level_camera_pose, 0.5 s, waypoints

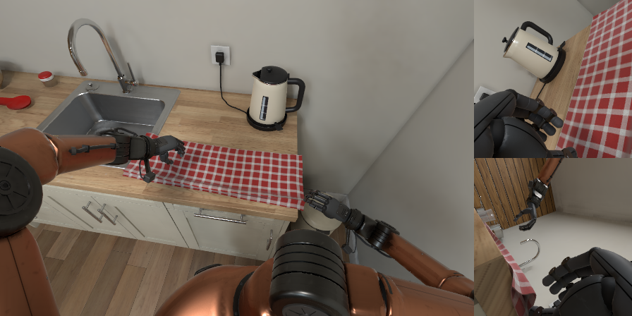R 239 665 334, -62 50 60, -57 -82 9, 26, tips 12 20 105, 17 58 106, 3 58 105, -11 59 102. L -194 557 434, 5 98 19, -68 17 -71, 25, tips 12 -21 104, 18 -58 105, 3 -60 105, -11 -61 102. Head -36 52. Camera 687, 0 79 61, 100 0 0
R560666333438550560443418509026t500500500i500500500m500500500r500500500 L452639359505598519432517429025t500500500i500500500m500500500r500500500 E500500

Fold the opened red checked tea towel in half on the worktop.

R555666334438550560443418510025r500501500 L421649361504598520465520409029t500502500i500499500
